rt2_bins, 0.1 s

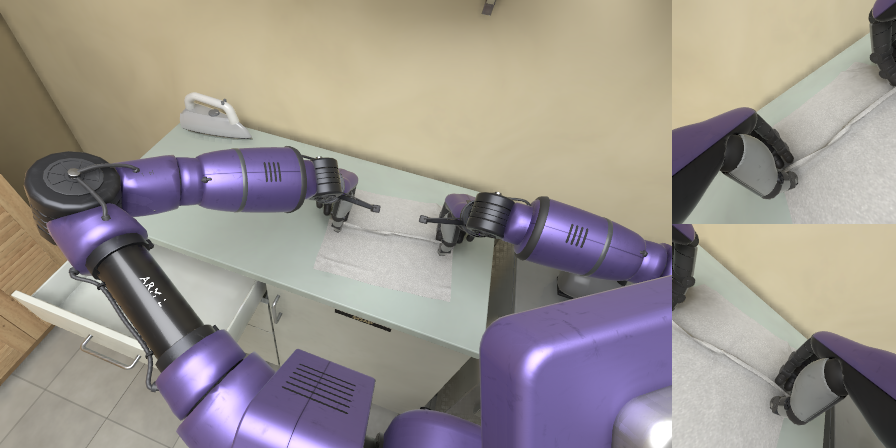R 773 179 926, 0 0 -100, 99 11 0, 26, tips 26 53 218, 37 105 219, 7 107 219, -22 107 213, -49 105 191. L 737 504 927, 0 0 -100, -99 -11 0, 21, tips 26 -55 219, 36 -101 220, 7 -103 219, -22 -104 213, -48 -107 191. Camera 6 308 1807, 62 18 -77, 34 -94 6

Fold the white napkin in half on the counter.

0 128 128 128 128 128 128 229 128 129 128 128 127 128 128 127 128 128 127 128 128 126 128 128 128 128 128 128 128 242 128 127 128 128 130 128 128 129 128 128 129 128 128 129 128
